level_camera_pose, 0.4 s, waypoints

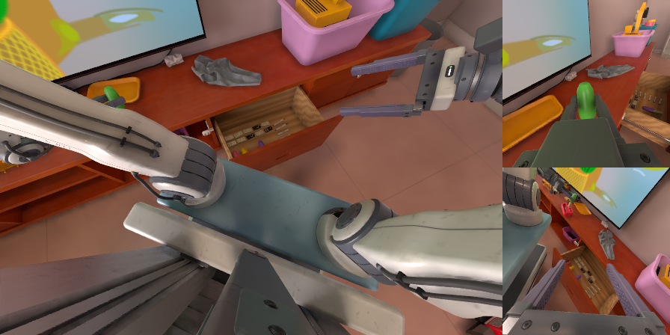R 207 262 271, -72 56 41, 30 -28 91, 80. L -418 402 385, 42 32 85, 90 0 -44, 31. Camera 818, 0 93 36, 100 0 0
R552565318428556541530472591080 L396600346542532585590500456031

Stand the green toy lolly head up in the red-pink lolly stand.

L396604348544511589589500455020
